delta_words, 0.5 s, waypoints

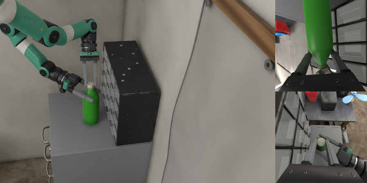R -129 842 1076, 11 82 -56, -98 1 -17, 29. L -111 902 1066, 90 27 -34, 35 0 94, 59. Base. Camera 1916, 6 63 78, 100 -9 0

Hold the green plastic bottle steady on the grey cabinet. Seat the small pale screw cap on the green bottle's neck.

R left 1 tipaway 0 open 15 L down 1 away 1 tipleft 1 close 9
